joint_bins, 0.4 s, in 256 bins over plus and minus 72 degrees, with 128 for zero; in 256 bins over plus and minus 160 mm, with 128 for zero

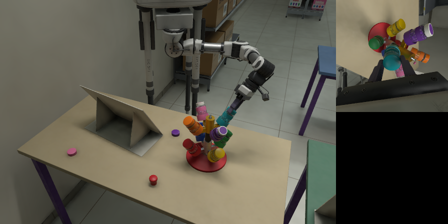R joints -81 89 80 90 59 85 124, 721 207 259, 15 -56 -82, 67 -55 50, 45. Torso joints 678. Base. Camera 1608 -149 926, -80 6 -59, 9 100 -2

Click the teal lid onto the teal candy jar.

128 128 128 128 128 128 128 139 128 128 128 128
